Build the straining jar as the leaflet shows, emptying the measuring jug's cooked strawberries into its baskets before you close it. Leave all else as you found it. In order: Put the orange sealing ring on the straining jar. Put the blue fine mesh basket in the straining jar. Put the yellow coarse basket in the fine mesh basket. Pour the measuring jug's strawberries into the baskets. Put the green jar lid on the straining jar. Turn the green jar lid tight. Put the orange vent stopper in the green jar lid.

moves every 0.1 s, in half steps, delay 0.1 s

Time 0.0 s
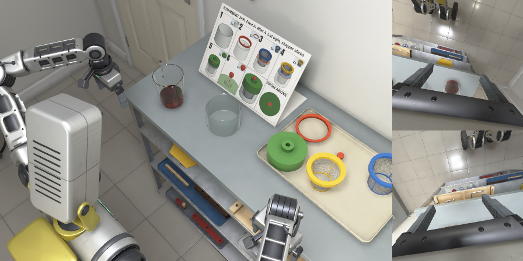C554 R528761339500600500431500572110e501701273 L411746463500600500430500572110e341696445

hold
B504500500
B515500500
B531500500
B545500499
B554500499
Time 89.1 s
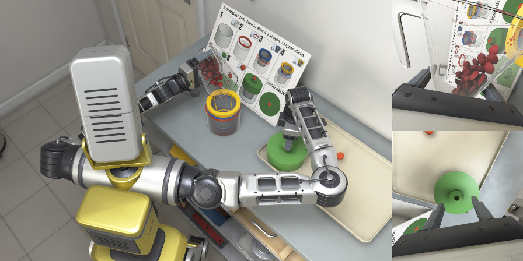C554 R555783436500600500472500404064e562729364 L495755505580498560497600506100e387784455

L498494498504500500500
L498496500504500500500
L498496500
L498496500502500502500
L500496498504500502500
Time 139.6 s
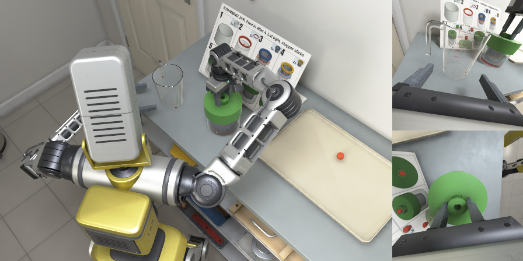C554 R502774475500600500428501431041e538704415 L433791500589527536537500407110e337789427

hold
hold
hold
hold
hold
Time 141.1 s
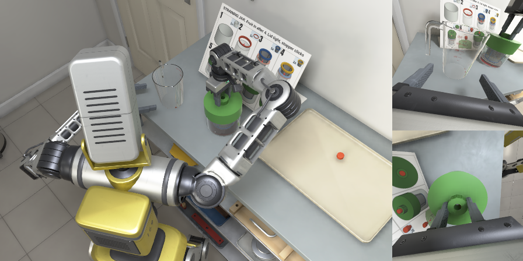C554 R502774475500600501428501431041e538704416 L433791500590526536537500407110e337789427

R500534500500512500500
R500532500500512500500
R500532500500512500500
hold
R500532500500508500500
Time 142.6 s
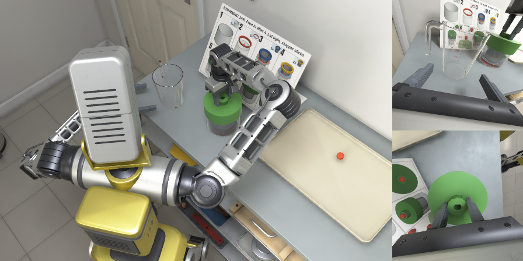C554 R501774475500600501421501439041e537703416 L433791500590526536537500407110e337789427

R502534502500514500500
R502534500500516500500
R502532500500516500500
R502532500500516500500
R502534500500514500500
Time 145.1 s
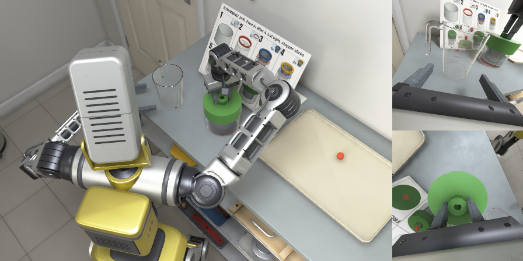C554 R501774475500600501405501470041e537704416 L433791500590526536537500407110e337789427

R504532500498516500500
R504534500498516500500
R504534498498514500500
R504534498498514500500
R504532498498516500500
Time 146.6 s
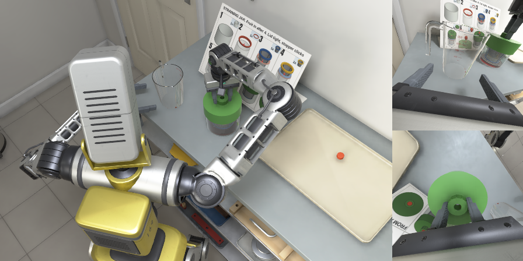C554 R501774475500600501401501484041e538706416 L433791500590526536537500407110e337789427

hold
R504534500
R504540500
R504544500
R504546498
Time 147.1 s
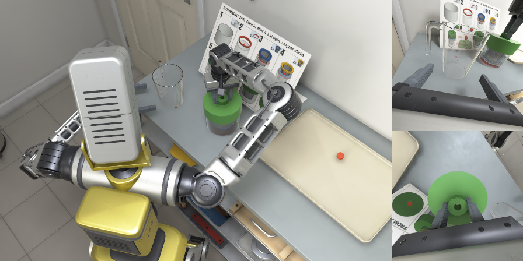C554 R501774475500600501401501484041e538706416 L433791500590526536537500407110e337789427

hold
R504548498
R504548500498508500500
R504548500498510500500
R504548500498514500500
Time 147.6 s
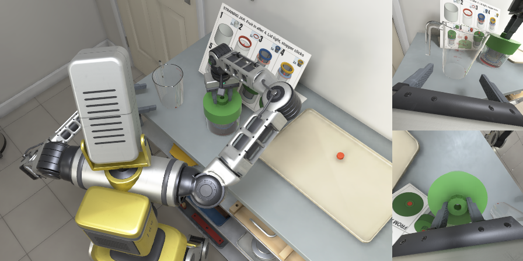C554 R501774475500600501401501484041e538706416 L433791500590526536537500407110e337789427

R504548498498518500500
R504548498498518500500
R506548498498516500500
R506548498498516500500
R506548500498518500500
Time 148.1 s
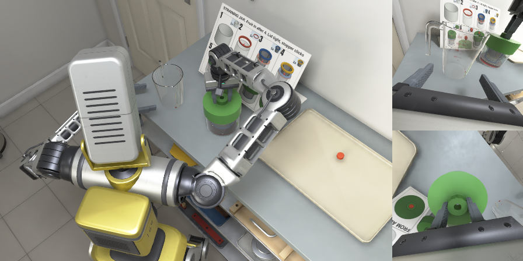C554 R501774475500600501400501491041e538705416 L433791500590526536537500407110e337789427

R506548498498518500500
R506548498498518500500
R506548498498518500500
R504548498498518500500
R504548498498516500500
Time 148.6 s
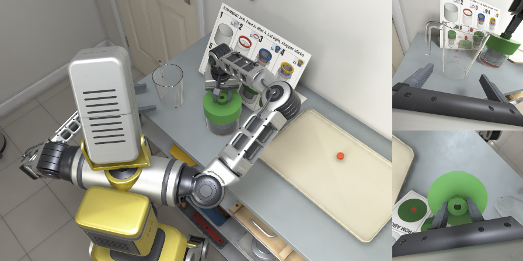C554 R501774475501600501400501500041e538705416 L433791500590526536537500407110e337789427

hold
hold
Re510526507
hold
hold
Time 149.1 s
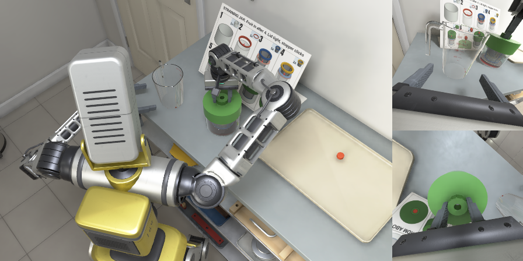C554 R501774475501600501400501503041e538705416 L433791500590526536537500407110e337789427

hold
R506546500498508500519
R506542500
R502504506500500500496
hold
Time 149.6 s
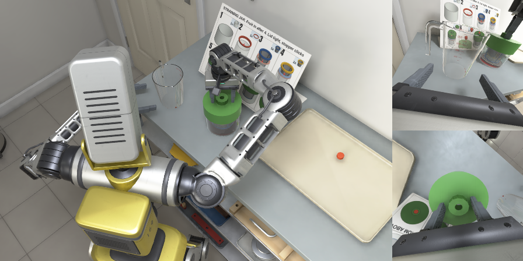C554 R501774475500600500400500504059e539706416 L433791500590526536537500407110e337789427

R500504506
hold
hold
hold
hold
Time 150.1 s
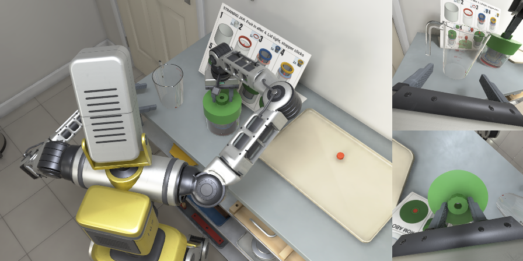C554 R501774476501600501400501504047e538706416 L433791500589527536537500407110e337789428

hold
hold
R502490500500500500506
R502474500500500500508
R504452500
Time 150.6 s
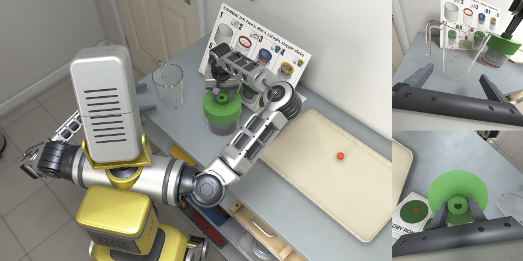C554 R501774476501600500400501504052e538705416 L433791500589527536537500407110e337789427

R506440496
R523450483
R544468469
R563486458e543510449
R571498453498500500497
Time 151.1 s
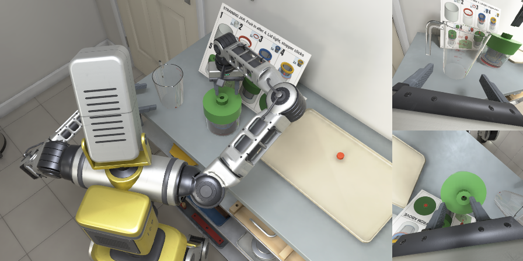C554 R506761472501600501400500504055e541701409 L433791500590526536537500407110e337789427

R573504449
R574506447
R574506447500498500500
R576506447
R575508449
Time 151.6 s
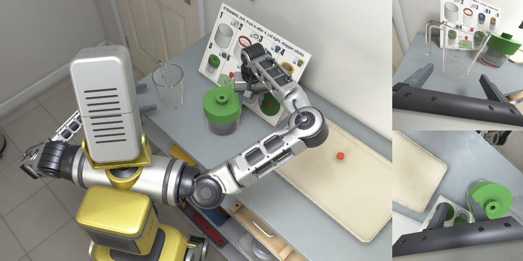C554 R526762459500600501400500503052e553707392 L433791500590526536537500407110e337789427

R575508451e528540440
R575506453
R577506455498500500497
R581514461
R582524469
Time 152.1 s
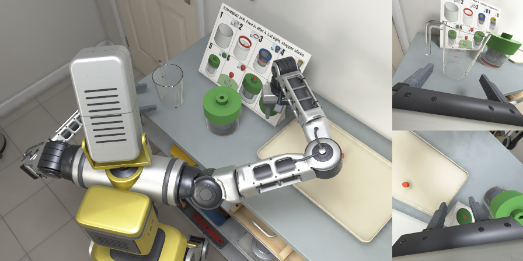C554 R546763446500600500400500503049e560716376 L433791500590527536537500407110e337789427

R582532477
R581534481
R582538479
R584540479
R583538481
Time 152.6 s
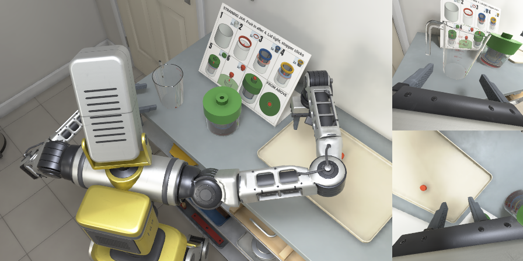C554 R569771439500600500400500503049e562724368 L433791500590527536537500407110e337789427

R581534481500500498497
R580532479
R578534475
R576538475
R570542478
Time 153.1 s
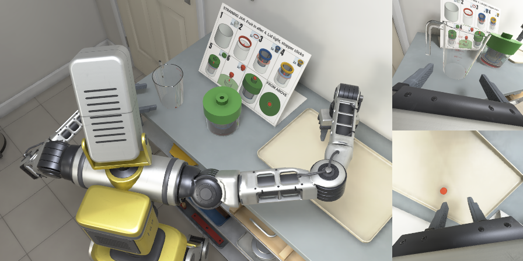C554 R590781433500600500400500503046e562726367 L433791500589527536537500407110e337789427

R547550487
R524556496500500498497e499494516
R508552499
R500536502
R498522500
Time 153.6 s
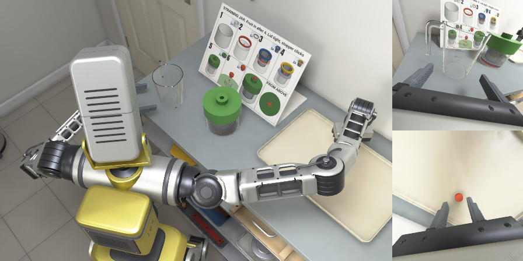C554 R601794430501600500400501503043e562726371 L433792500589527536537500407110e337789427

hold
hold
hold
hold
hold
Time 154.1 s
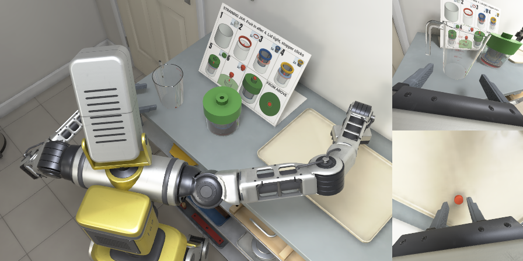C554 R601797430501600500400501503043e562727372 L433791500589527536537500407110e337789427

R500502502
R500506502
R500510502
R498510500e500492506
R498512500
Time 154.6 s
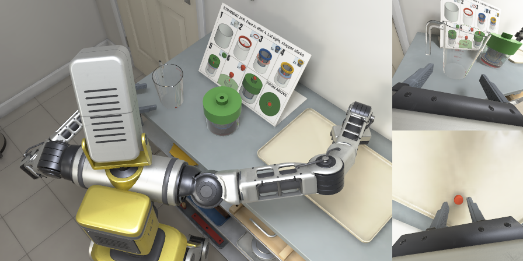C554 R601798430501600500400501503043e562727372 L433791500589527536537500407110e337789427

R498512502500500500497
R498516500
R498516500
R498516498
R500514500
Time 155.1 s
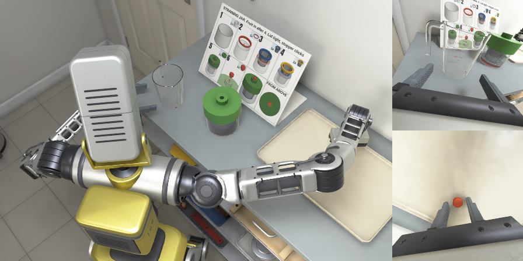C554 R600802430500600500400500503040e562726373 L433792500589527536537500407110e337789427

R500510502
R500506502500500500497
hold
hold
R500500500
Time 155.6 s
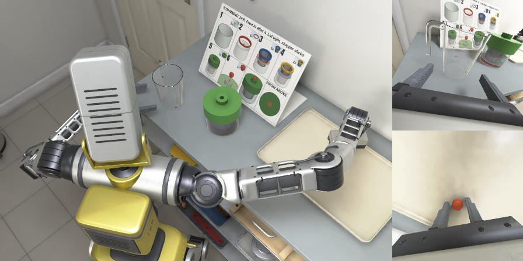C554 R600804430500600500400500503037e562727374 L433791500589527536537500407110e337789427

hold
hold
hold
R500500500500500500494
hold
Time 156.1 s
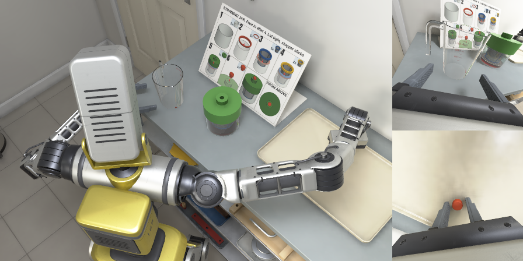C554 R600804430501600500400501503037e562727374 L433791500589527536537500407110e337789427

hold
hold
R500500500500500500494
hold
R500500500500500500487
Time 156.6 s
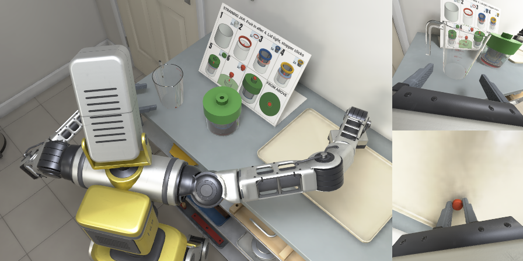C554 R600804430501600500400501503025e562727374 L433791500589527536537500407110e337789427

hold
hold
hold
hold
hold
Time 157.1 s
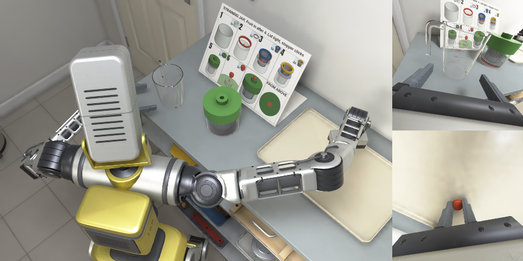C554 R600804430501600500400501503022e562727374 L433791500589527536537500407110e337789427

R500488500
R500472500
R498456502
R496444504
R492436501
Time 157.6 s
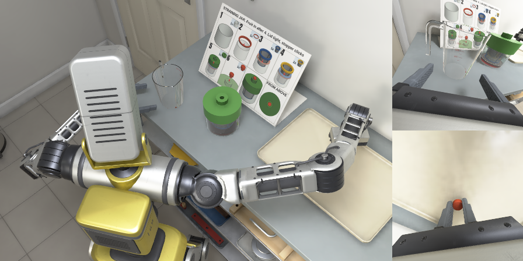C554 R600799431501600500400501503022e562726373 L433791500589527536537500407110e337789427

R484436501
R467444508
R451454517
R439458520
R435458518
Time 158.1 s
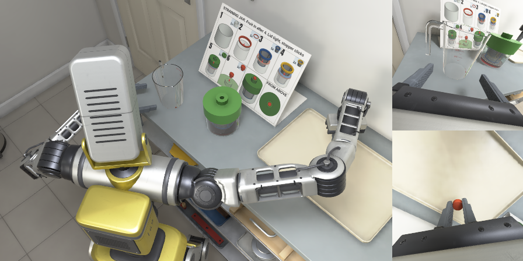C554 R593783433501600500400501503022e562723369 L433791500590527536537500407110e337789427

R435462518
R437466520
R436464522
R434462522
R434462522
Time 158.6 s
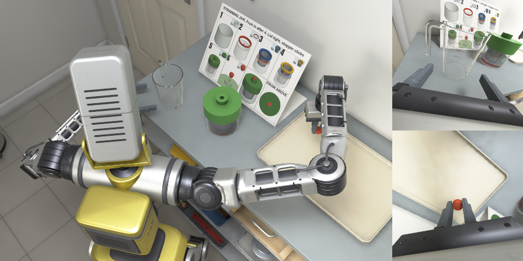C554 R576773438501600500400501503022e561719368 L433791500589527536537500407110e337789427

R436464524
R438466522
R437468518
R435470520
R434474526
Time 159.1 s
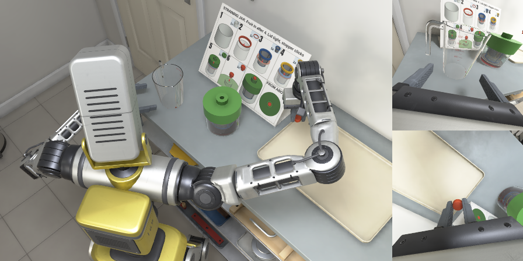C554 R559763444501600500400501503022e558711372 L433791500589527536537500407110e337789427

R436484532
R438492536
R433496540502498502500
R429498541
R427496541
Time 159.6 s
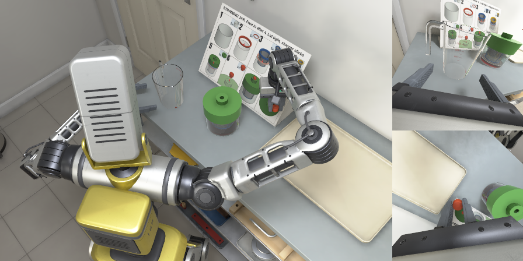C554 R541759452501600500400501502022e553702382 L433791500589527536537500407110e337789427

R429494539
R431494538
R431494538
R431496540e473496552
R433496540e474504554
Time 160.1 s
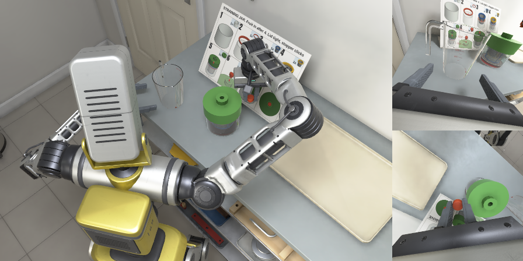C554 R522758463500600500400500502022e545695395 L433791500589527536537500407110e337789427

R437498538e473504550
R440500534e475508548
R446512529e479514543
R458522523e490524537
R471524518e498532532
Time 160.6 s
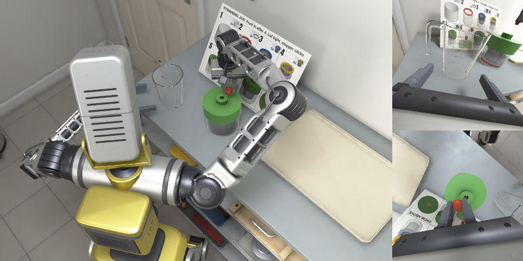C554 R505758472500600500400500502022e538697409 L433792500589527536537500407110e337789427

R483520513e502530524
R492512505e503518512
hold
hold
R500500500
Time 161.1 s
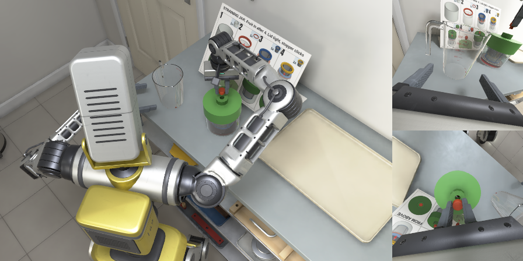C554 R501763475500600500400500502022e538702414 L433791500589527536537500407110e337789427

hold
R500502500
R500504500
R500506500
R500506500
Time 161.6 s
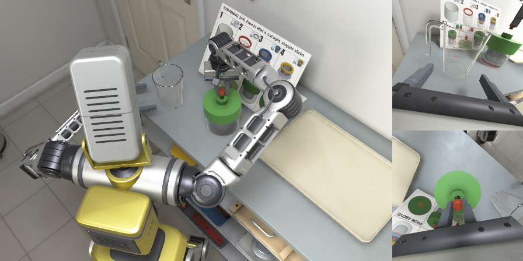C554 R501763475500600500400500502022e538702414 L433791500589527536537500407110e337789427

R500506500
R500506500
R500508500
R500508498
hold
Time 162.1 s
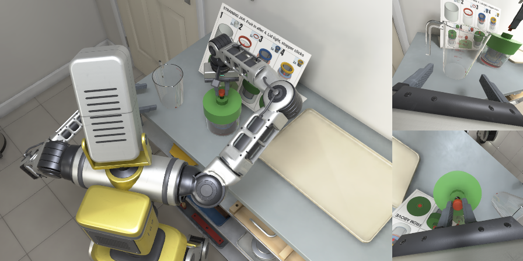C554 R501765475500600500400500502022e538703414 L433791500589527536537500407110e337789427

R502502500
hold
hold
hold
R498500498
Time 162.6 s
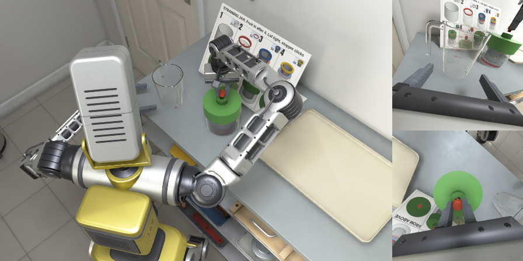C554 R501766475500600500400500502022e538703414 L433791500589527536537500407110e337789427

R498502498
R500504498
R500504498
R500504500
R498504500
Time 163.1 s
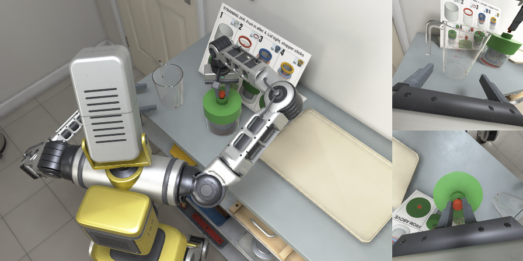C554 R501766475500600500400500502022e539703414 L433791500589527536537500407110e337789427

R498504502
R500504502
hold
R500504500
hold
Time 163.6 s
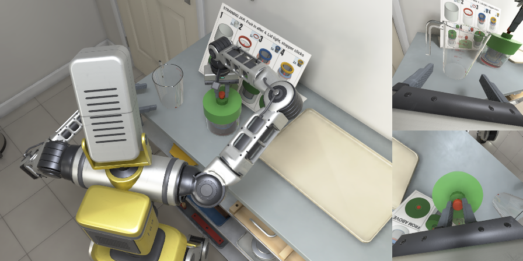C554 R501767475500600500400500502022e539704414 L433791500589527536537500407110e337789427

R500504500
R500504500
R500506500
R500508500
R500500500
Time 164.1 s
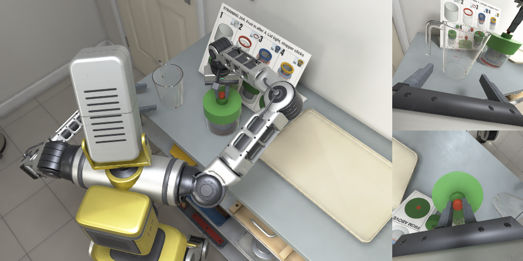C554 R501768475500600501400500502022e539704414 L433791500589527536537500407110e337789427

hold
hold
hold
hold
hold
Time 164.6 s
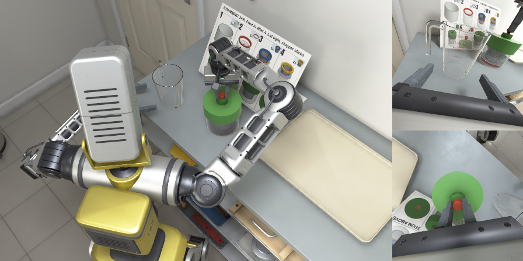C554 R501768475500600500400500502022e539704414 L433791500589527536537500407110e337789427

hold
R500502500
hold
hold
R500502500
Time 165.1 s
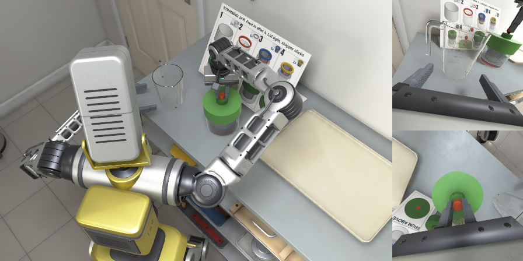C554 R501768475500600500400500502022e539704414 L433791500589527536537500407110e337789427

hold
R500502500
R500502500
R500502500
R500504500
